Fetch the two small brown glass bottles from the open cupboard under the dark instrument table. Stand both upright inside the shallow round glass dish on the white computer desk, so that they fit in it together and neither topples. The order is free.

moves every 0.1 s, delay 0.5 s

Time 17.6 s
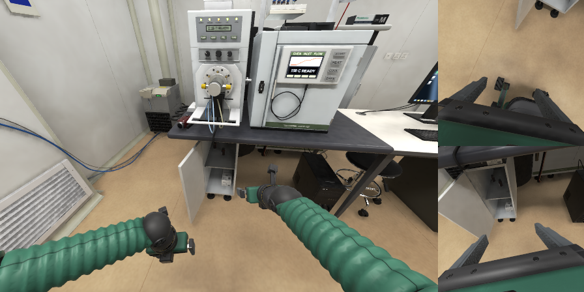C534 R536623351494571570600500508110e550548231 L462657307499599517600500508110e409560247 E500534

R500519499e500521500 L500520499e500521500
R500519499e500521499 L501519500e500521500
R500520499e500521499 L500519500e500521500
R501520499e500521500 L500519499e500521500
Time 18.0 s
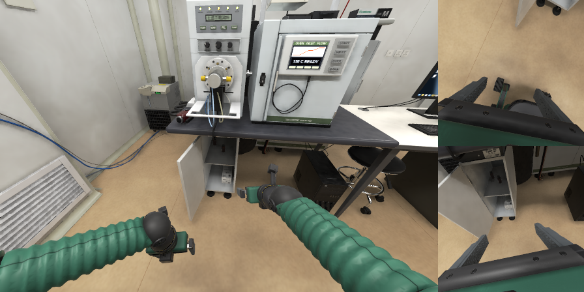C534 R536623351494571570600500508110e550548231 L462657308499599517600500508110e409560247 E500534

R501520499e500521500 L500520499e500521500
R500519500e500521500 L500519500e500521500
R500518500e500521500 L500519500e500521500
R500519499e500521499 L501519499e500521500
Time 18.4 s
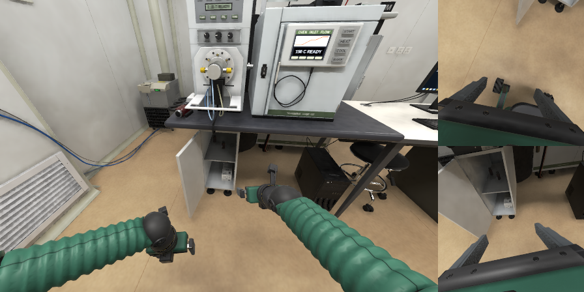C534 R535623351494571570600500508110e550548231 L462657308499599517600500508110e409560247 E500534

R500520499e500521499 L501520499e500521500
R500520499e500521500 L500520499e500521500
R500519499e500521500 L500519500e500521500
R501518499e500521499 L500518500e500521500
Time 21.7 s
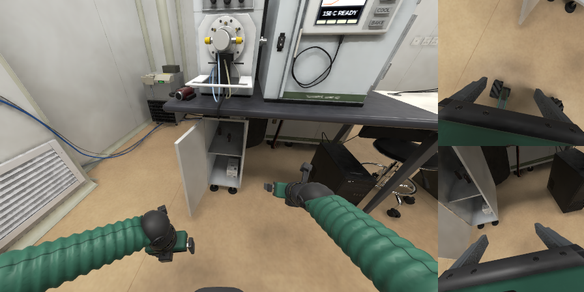C534 R564621352512571570599501483110e553549230 L462655308499599517600500508110e409562246 E500534

B554496522
B547496519
B537497515
B527498511
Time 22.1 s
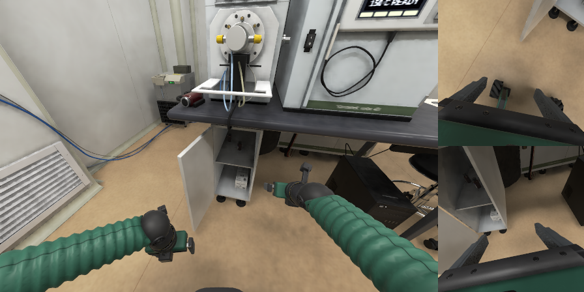C534 R564621352512571570599501483110e553549230 L461655308499599517600500508110e408562246 E500534

B516499507
hold
hold
hold
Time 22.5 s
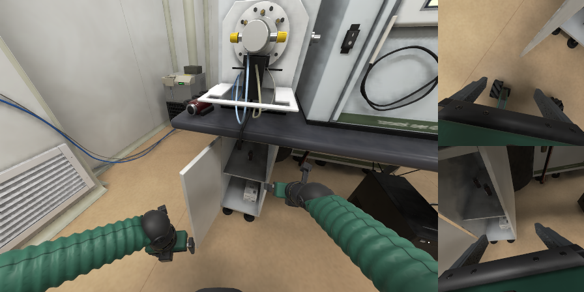C535 R564621351512571570599501483110e553549229 L461656307499599517600500508110e408562246 E500534

hold
R492500509503502499460 L500499500500500500460
R483501520505504498460 L500499500500500500460
R477502528506506497460 L500499500500500500460
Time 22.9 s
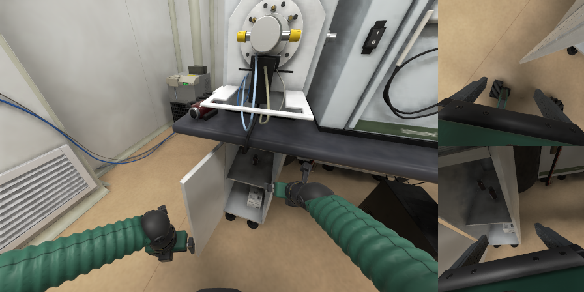C535 R564621351512571570599501483110e553549229 L461656307499599517600500508110e408562246 E500534

R474502530508507497460 L500498499500500500460
R471503533509507498460 L500498499500500500463
R469502536510507498500
R468501538511507497500
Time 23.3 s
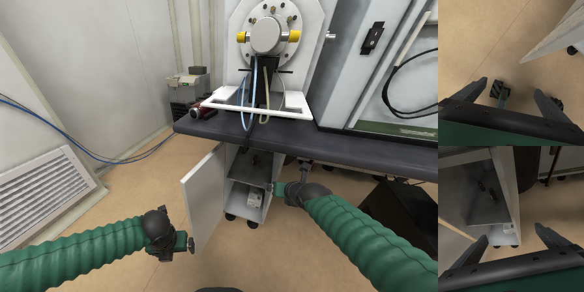C534 R563621353513569571598501482104e552549231 L461655308499599517600500508108e408562246 E500534

R469501538512507496500
R476506540510507497500
R485511542508506498500
R499517541506505498500
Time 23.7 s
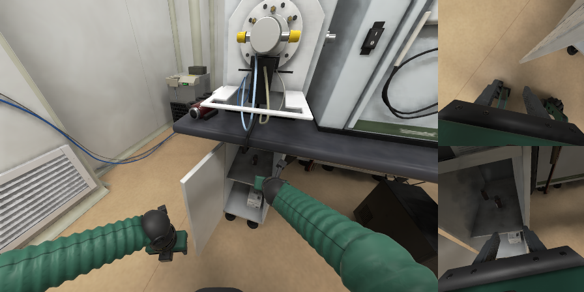C534 R552623366522562575596499472047e548549244 L462655308499599517600500508050e409562246 E500534

R511521540503503499500
R518520540502503499500
R522518540501503499500e504527536
R522514539501504500500
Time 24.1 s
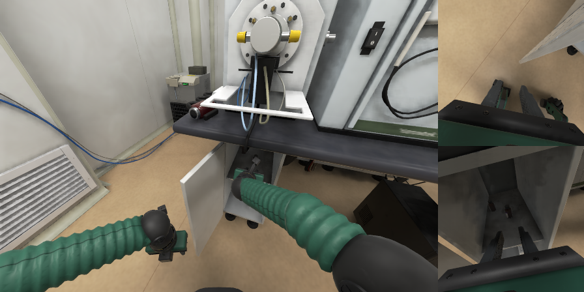C534 R540626383533550580593499462036e545554265 L462655308499599517600500508042e409562246 E500534

R522510539501504500500
R518507533501503499500
R514505525501502499500
R509501515501502500500
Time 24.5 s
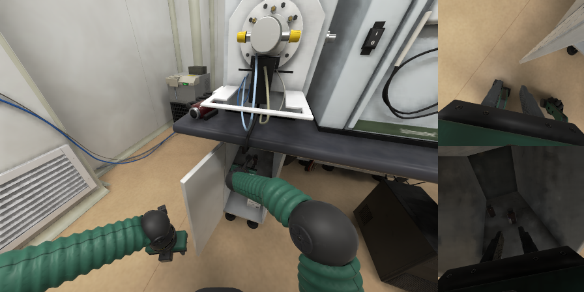C535 R542635401539546580590500456036e542565284 L462655307499599517600500508042e409562246 E500534

hold
hold
hold
hold
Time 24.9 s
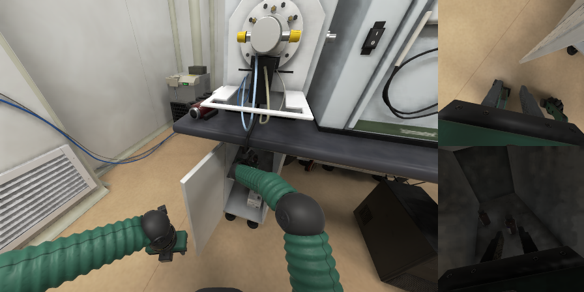C535 R551641417544546577587500451036e544577296 L462655307499599517600500508042e409562246 E500534

hold
L500499500
R500498501
hold
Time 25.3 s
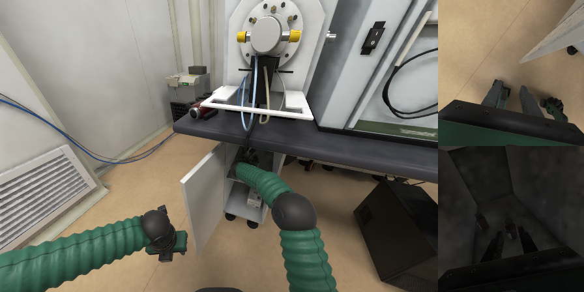C535 R553641421545545577586500449036e544580299 L462655307499599517600500508042e409562246 E500534

hold
hold
R506500509
R511502519500499500500
R513503522
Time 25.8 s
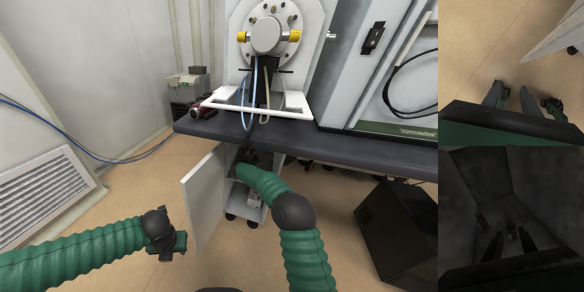C535 R553641421545545577586500449036e544580299 L462656307499599517600500508042e409562246 E500534

R512501521
R512500519500500500500
R510500516
R506498510
hold
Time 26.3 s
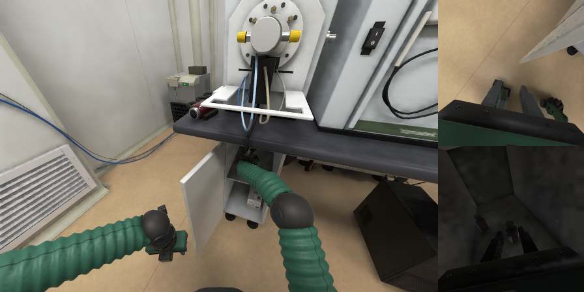C535 R555642425545545577586500449036e545584302 L462656307499599517600500508042e409562246 E500534

hold
hold
hold
R500498499500500500495
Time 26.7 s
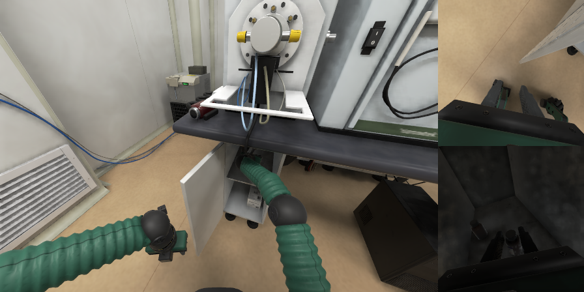C535 R560643433545546576586500449036e546593307 L461656307499599517600500508042e409562246 E500534

hold
R500499499500500500495
R500499500500500500495
hold
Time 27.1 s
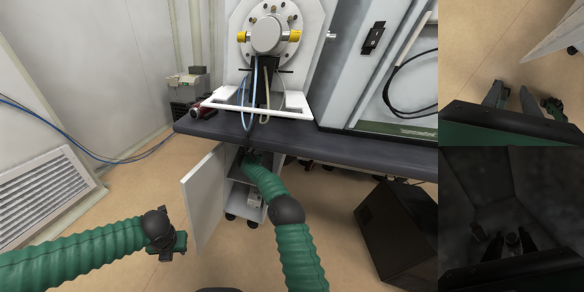C535 R561643434545546577586500450036e546594307 L462656307499599517600500508042e409562246 E500534

R500498499500500500495
hold
R501498499501500500495
hold
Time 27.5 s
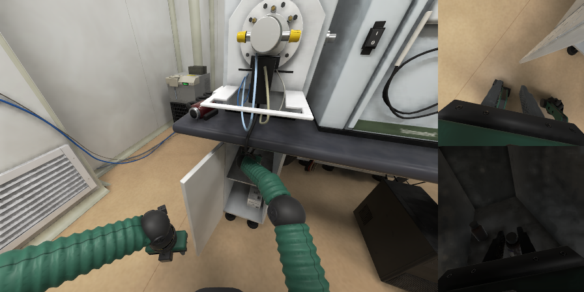C535 R560643434545546577586500450026e546594307 L462656307499599517600500508042e409562246 E500534

R500498500500500500495
hold
R500499499500500500504
hold
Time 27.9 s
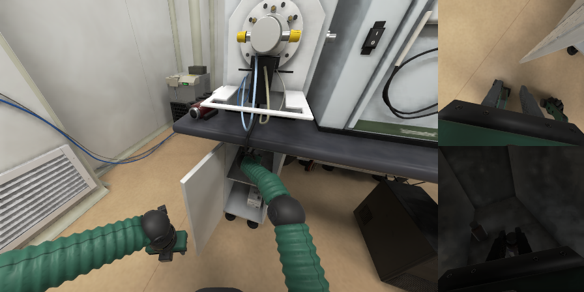C535 R560643434545546577586500450022e546594307 L461656307499599517600500508042e409562246 E500534

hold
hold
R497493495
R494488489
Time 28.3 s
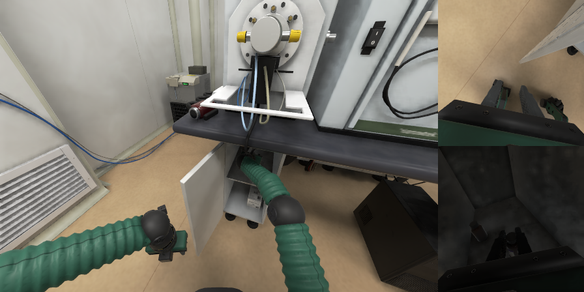C535 R560643434545546577586500450022e546594307 L461656307499599517600500508042e409562246 E500534

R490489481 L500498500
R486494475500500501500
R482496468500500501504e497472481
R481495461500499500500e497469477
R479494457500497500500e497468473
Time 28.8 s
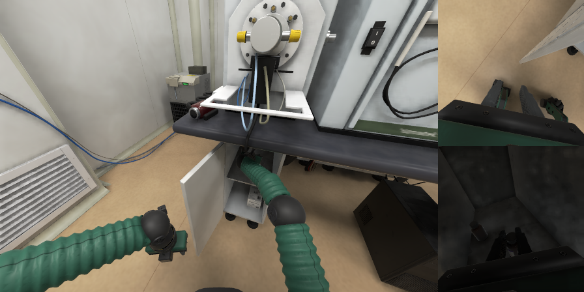C535 R560642433545546577586500450022e546593307 L461656307499599517600500508042e408562246 E500534

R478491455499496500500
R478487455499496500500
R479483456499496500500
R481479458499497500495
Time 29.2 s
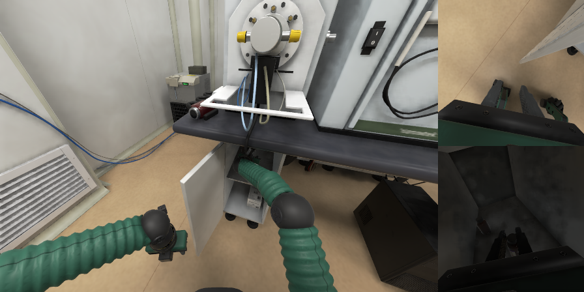C535 R554639423544545578587501450023e545581300 L461655308499599516600500508042e409562246 E500534

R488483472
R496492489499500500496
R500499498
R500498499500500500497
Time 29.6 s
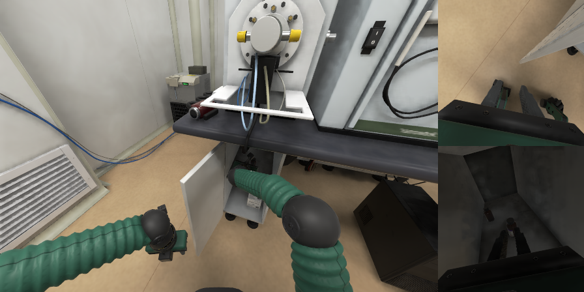C535 R544636405539545580590500456017e543567287 L461655308499599516600500508042e409562246 E500534

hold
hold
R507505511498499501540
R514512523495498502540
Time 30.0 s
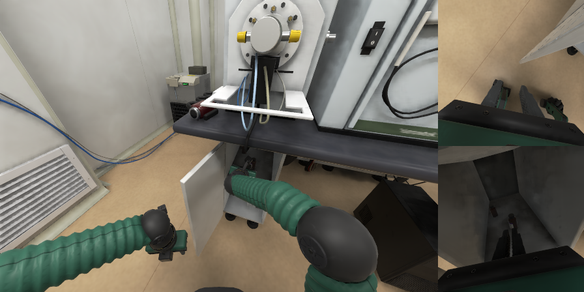C535 R539630393537545581591500459008e543560277 L462655308499599517600500508042e409562246 E500534

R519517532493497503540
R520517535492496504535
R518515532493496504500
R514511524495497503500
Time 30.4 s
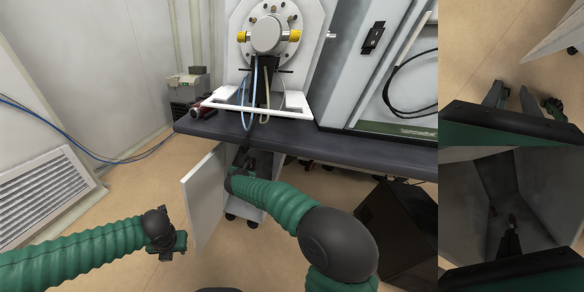C535 R539630393537545581591500459000e543560276 L461655308499599517600500508042e409562246 E500534

R507505513
hold
R501498500500499500500
hold
